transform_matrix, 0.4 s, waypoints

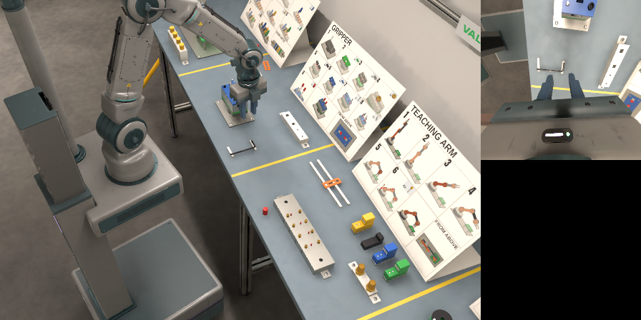R 455 -77 141, 0 -1 -100, 100 -2 0, 30. Base. Camera -222 -993 1160, 39 55 -74, 82 -58 0
matrix: 0.021 1.000 0.003 0.455 1.000 -0.021 -0.013 -0.077 -0.013 0.004 -1.000 0.141; gripper: 0.030
base: 0.000 0.000 0.000

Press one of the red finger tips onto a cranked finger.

matrix: -0.165 0.986 0.007 0.388 0.986 0.165 -0.004 -0.229 -0.006 0.006 -1.000 0.118
